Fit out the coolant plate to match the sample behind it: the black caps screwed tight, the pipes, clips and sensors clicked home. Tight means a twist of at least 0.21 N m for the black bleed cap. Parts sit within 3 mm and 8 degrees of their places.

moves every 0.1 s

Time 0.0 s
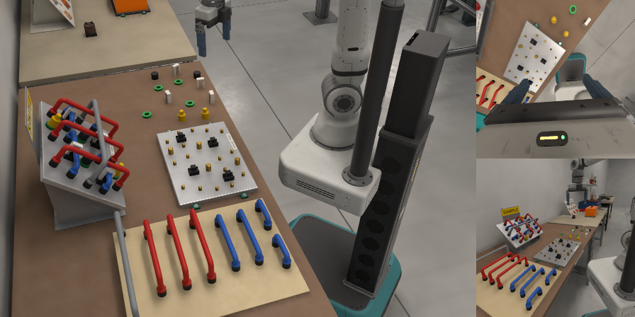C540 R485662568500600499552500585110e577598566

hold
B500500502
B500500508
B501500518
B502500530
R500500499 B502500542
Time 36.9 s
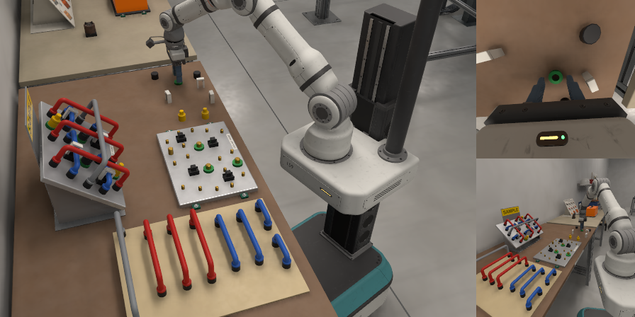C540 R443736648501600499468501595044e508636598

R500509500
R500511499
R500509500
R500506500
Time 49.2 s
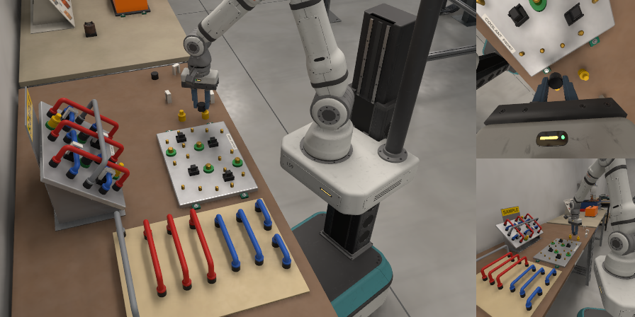C540 R472723578500600500401500512028e539603559

R507499443499483500500
R507499443499483500500
R507498443499483500500
R507498443499483500500
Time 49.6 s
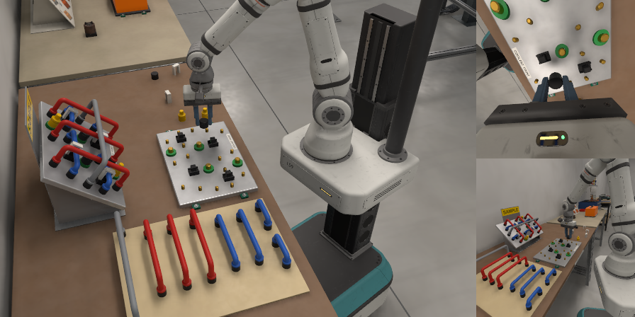C540 R476723555500600500401500488028e543602551

R507498443499483500500
R507499443499483500500
R507499443499483500500
R506501446499483499500
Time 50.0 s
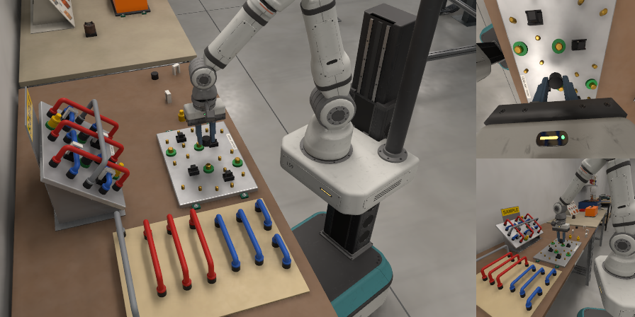C540 R479722532500600500407500464028e546601545

R504507459499487499500
R502512474499492500500
R501513488
R500511496
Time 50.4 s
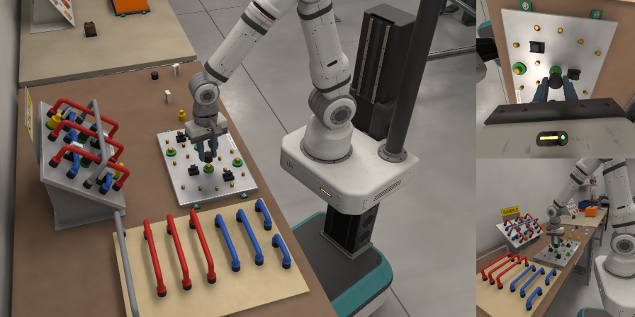C540 R481726520501600500412501452028e543602541

hold
hold
R500500500
R500500500
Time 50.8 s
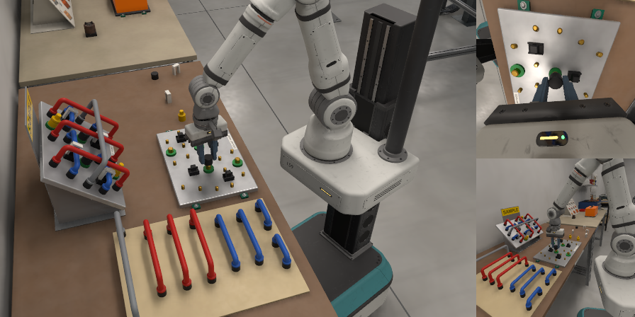C540 R481728520501600499412500452028e541603540

hold
hold
hold
hold
R500504501
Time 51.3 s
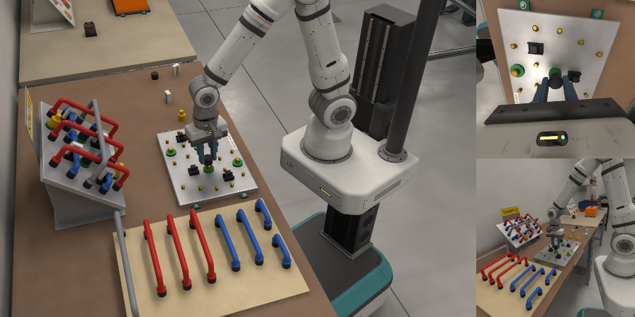C540 R481728520501600499412500452028e541603540

R500509501501500499500
R500511501
R500510500
R501506500
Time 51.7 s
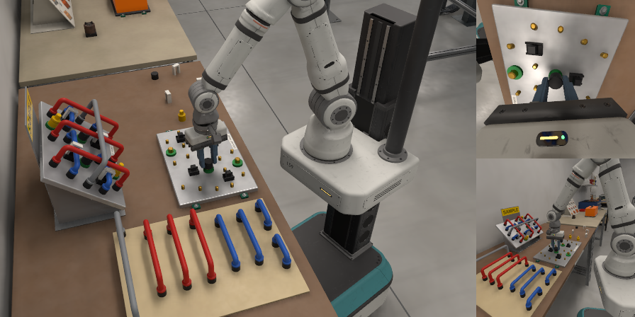C540 R481732520501600500412501452028e538604539

hold
hold
R500503500500508500500
R500503500500518500500
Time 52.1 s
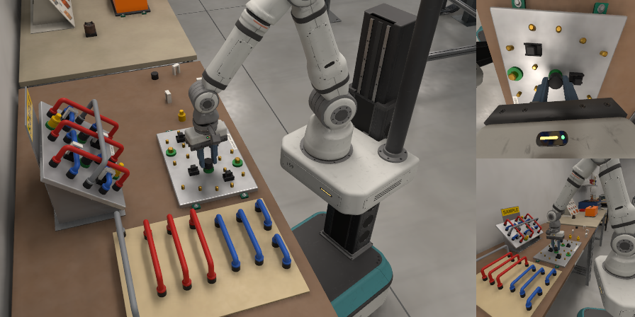C540 R481732520502600500409502458028e538604539

R500503500500533500500
R500503500500546500500
R500503500501554500500
R499503500501556500500
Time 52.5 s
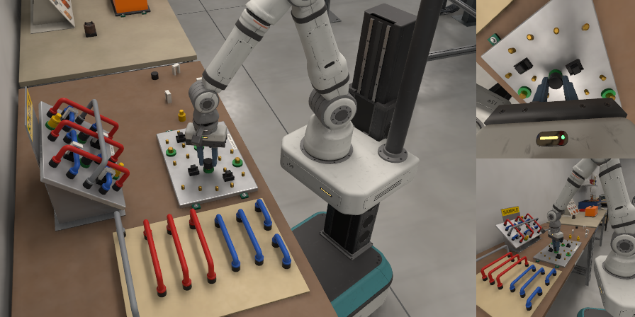C540 R481732520502600500402502521028e538604539

R499503500501556500500
R499502500501556501500
R499502500501556501500
R499502500501556500500
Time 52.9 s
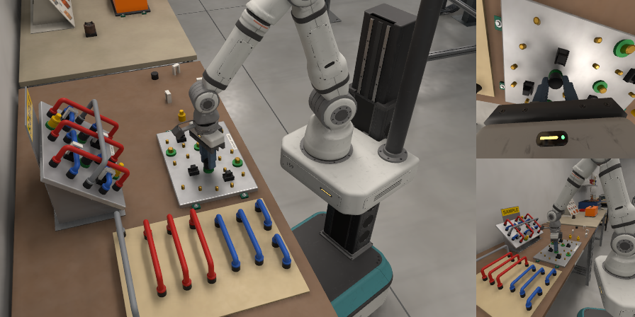C540 R481732520502600500446501584028e538604539

R499502500501556500500
R499502500501556501500
R498502500501556501500
R498502501501556500500
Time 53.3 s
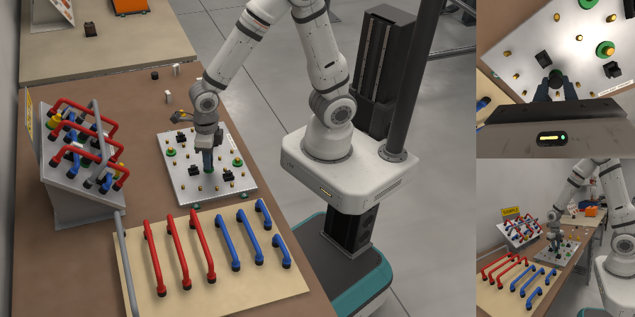C540 R481732520502600500522500598028e538604539

R499502501501556500500
R499502501501556500500
R499502501502556500500
R499502501502556500500
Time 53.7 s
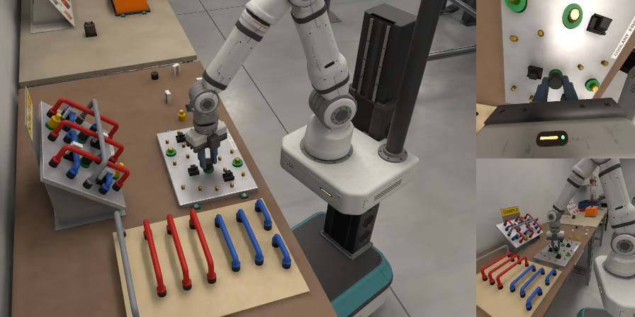C540 R481732520502600500584499554028e538604539

R499502501501555500500
R499502501501555500500
R499501501501556500500
R499501502501556500500
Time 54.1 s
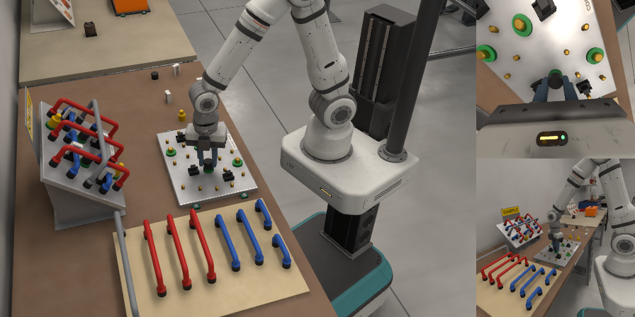C540 R481732520501600499598499479028e538604539

R500501502501556500500
R500501501501554500500
R500501501501543500500
R500501501501529499510
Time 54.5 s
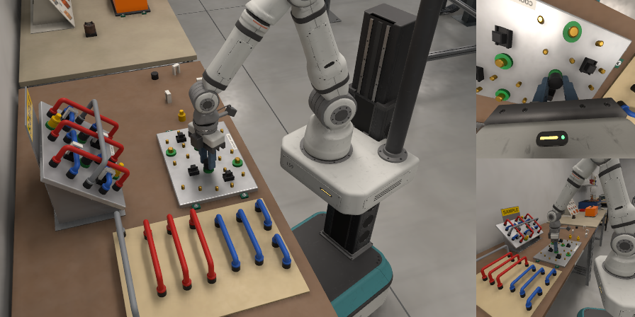C540 R481732520501600499563499423028e538604539

R500501501501515499508
hold
hold
R500500500500499500500
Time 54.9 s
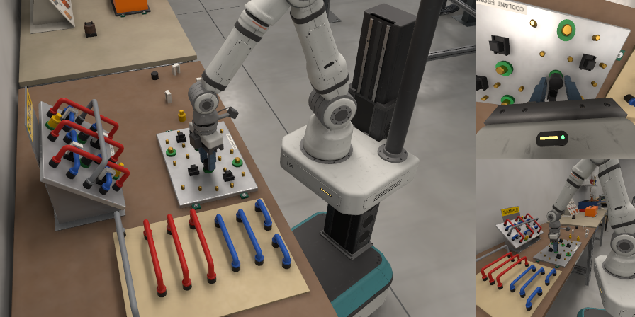C540 R481732520502600500557499418036e537604539

R500500500500493500500
R500500500500483500500
R501500500500467500500
R500500500499454500500
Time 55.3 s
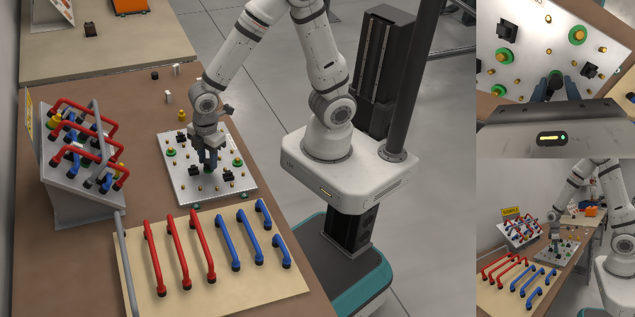C540 R481732520502600500580499441036e537604539

R500500500499447500500
R500500500499446500500
R501500500500446500500
R500499500500446500500
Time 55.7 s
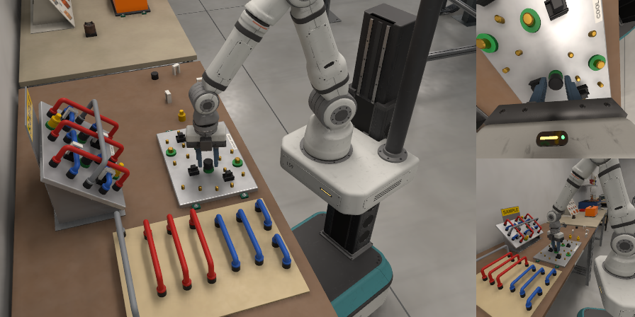C540 R481732520501600500599499513036e537604539

R500499500499445500500
R500500500499445499500
R500500500500446499500
R500500500500446500500
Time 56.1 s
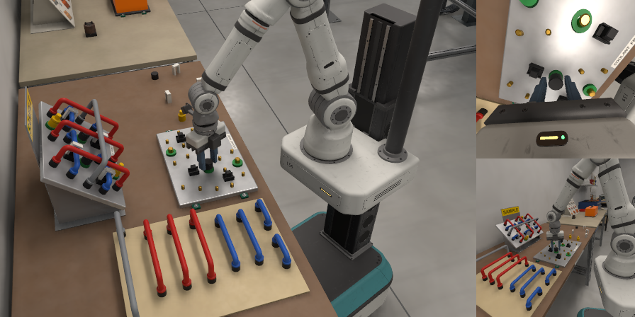C540 R481732520502600500562499579036e537604539

R500500500499445500500
R500500501499445500500
R500500500500446500500
R500500500500446500500
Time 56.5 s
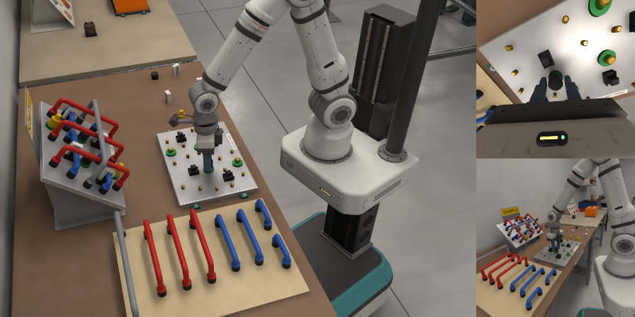C540 R481732520501600500489500599036e538604539

R500500500500446500500
R500500500500445499500
R500500500500445499500
R500500500499446500500
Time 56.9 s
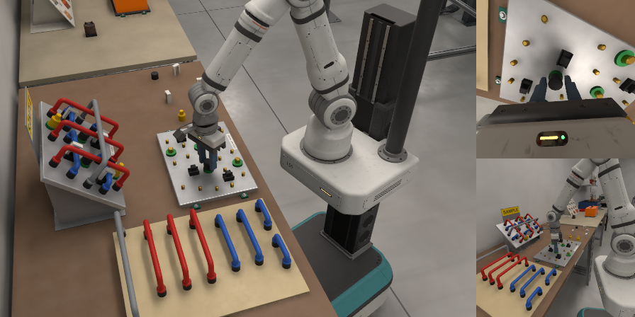C540 R481732520502600501422501563036e537604539

R500500500499446500500
R500499500499446500500
R500500500500445500500
R500500500500445500500
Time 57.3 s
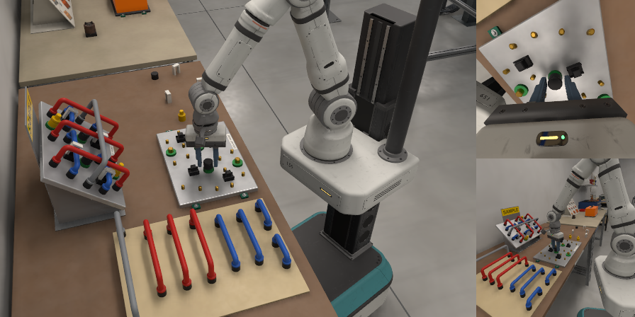C540 R481732520501600500400501490036e537604539

R501500500500446500500
R500500500499446500500
R500500500499446500500
R500500500499445500500
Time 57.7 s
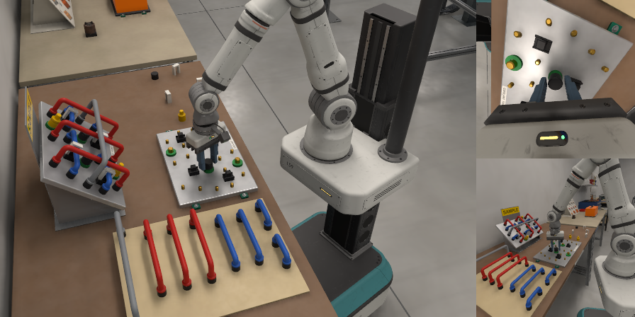C540 R481733520501600500435501424036e537604539

R500499500500445500500
R500499501500448500500
R500500500500459500500
R500500500500472500500
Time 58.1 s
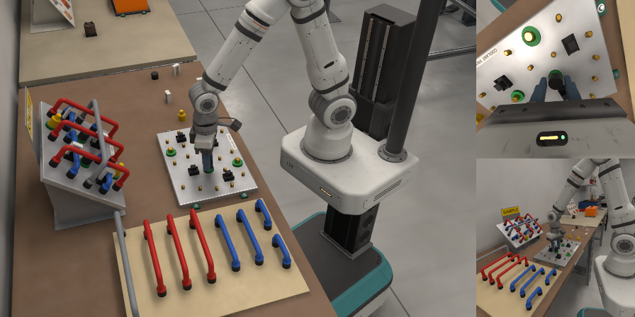C540 R481732520501600500495500400036e538604539

R500500500500485500500
hold
hold
hold
R500500500500500500465
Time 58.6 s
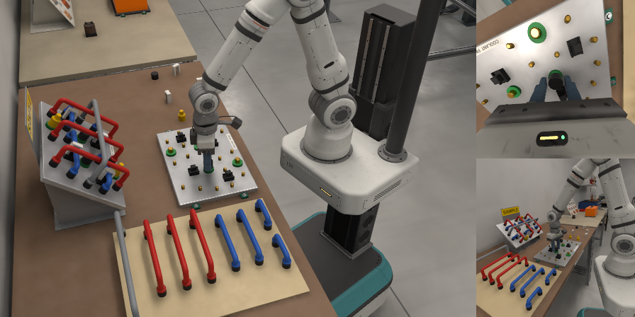C540 R481732520501600500504500400036e538604539

hold
hold
hold
R500500500500504500500
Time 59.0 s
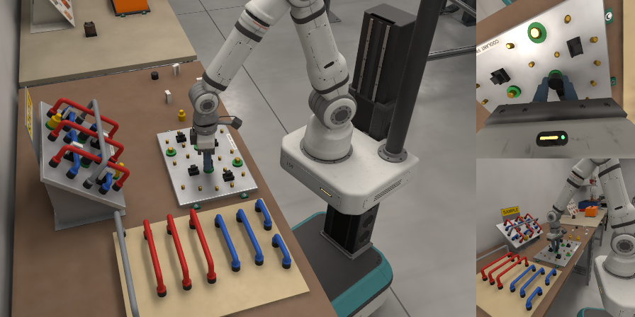C540 R481732520501600500504500400028e537604539

R500501500500512500500
R500501500500525500500
R500501500500540500500
R500501500500550500500
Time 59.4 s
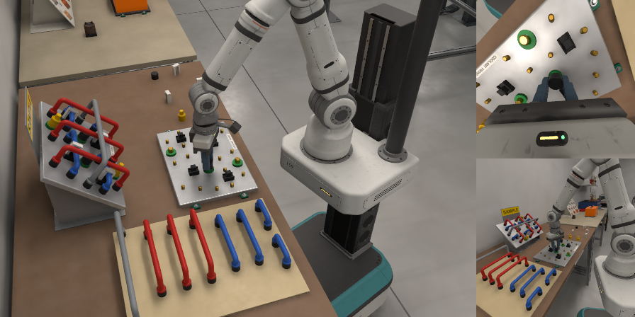C540 R481732520501600500471500404027e537604539

R500501500500554500500
R500501500501555500500
R500501500501556500500
R500501500501555500500
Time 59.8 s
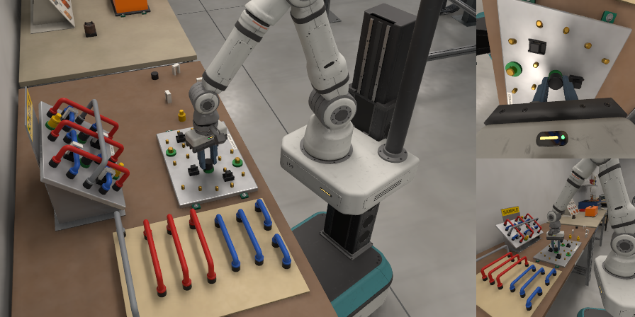C540 R481733520501600500413501451027e537604539

R500501500501555500500
R500501500501555500500
R500501499501555500500
R500501499501555500500
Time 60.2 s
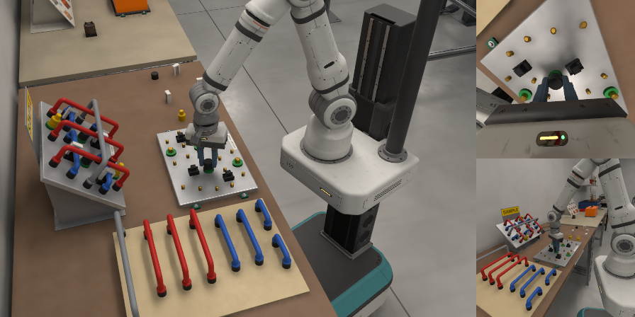C540 R481733520501600500404501526027e537604539

R499501499500555500500
R499501499500555500500
R499501500500555500500
R499500500501555500500
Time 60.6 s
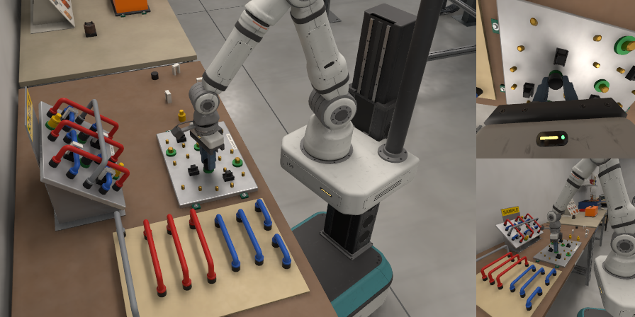C540 R481733520502600500450501586027e537604539

R499500500501555500500
R499500500501555500500
R499500500501555501500
R499500500501554501500
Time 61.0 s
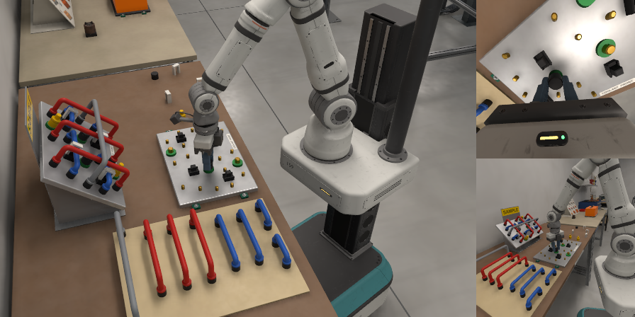C540 R481733520502600500525500597027e537604539

R499500500501554500500
R499500501501555500500
R499500501501555500500
R499500501502554500500
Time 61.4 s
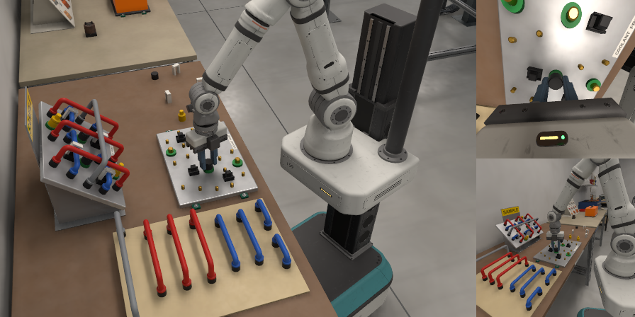C540 R481733520502600499586499552027e537604539

R499500501502554500500
R499500501501555500500
R500500501501555500500
R500500501501554500500
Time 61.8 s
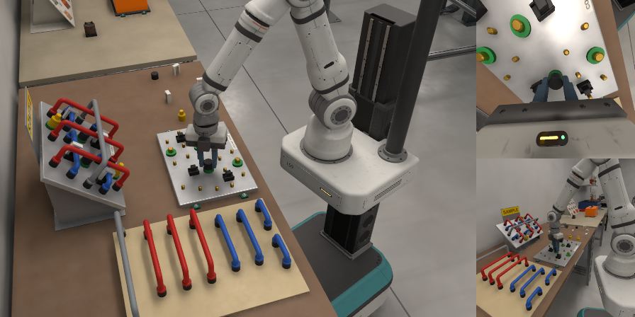C540 R481733520501600500597499477027e537604539

R500500501501554500500
R500500501500548500500
R500500501500536500500
R500499501501521500510
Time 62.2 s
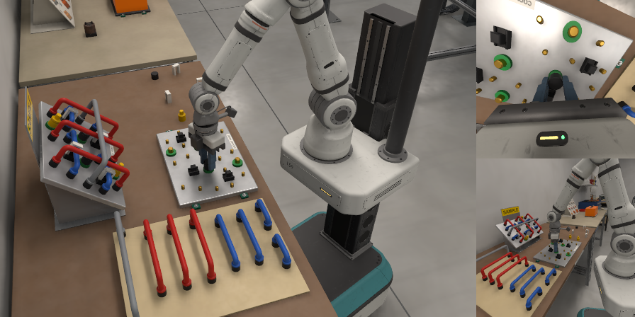C540 R481733520501600500563499422027e537604539

R500499501501509500508
hold
R500499500500500500500
hold
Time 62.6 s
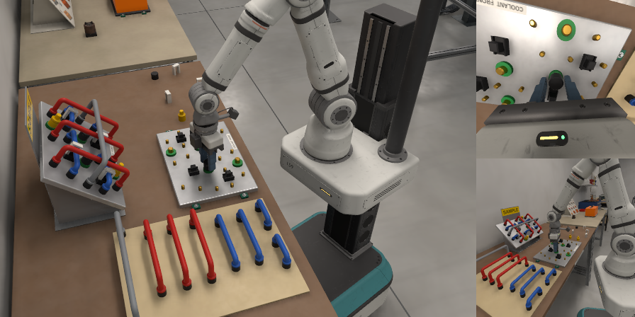C540 R481733520501600500556499417035e537604539

hold
R500500501500496500500
R500500500500489500500
R500500500500475500500
